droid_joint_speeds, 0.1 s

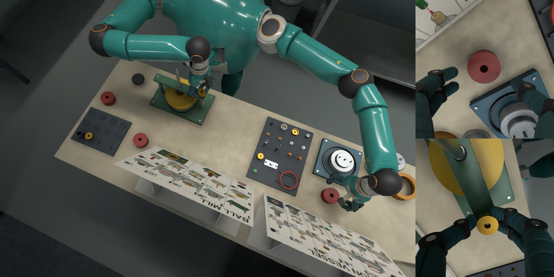R joints 125 31 -66 108 -74 97 125, 336 62 143, -1 -2 -100, -94 33 1, 18, tips 0 -17 145, 12 15 146, -12 22 147. L joints 92 94 -75 51 -75 88 -147, 479 660 66, 0 0 -100, -59 -81 0, 73, tips 0 45 145, 12 -45 146, -12 -45 146. Torso joints 404. Base. Camera 756 272 917, -31 -13 -94, -39 92 0

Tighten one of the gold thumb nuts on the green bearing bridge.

[0.00, 0.00, 0.00, 0.00, 0.00, 0.00, 0.00, 0.97, 0.000, 0.000, 0.000, 0.000, 0.000, 0.000, 0.000, 0.000, 0.000, 0.00, 0.00, 0.00, 0.01, 0.00, 0.00, 0.01, 0.42, 0.000, 0.000, 0.000, 0.000, 0.000, 0.000, 0.000, 0.000, 0.000, 0.000, 0.000, 0.000, 0.00]
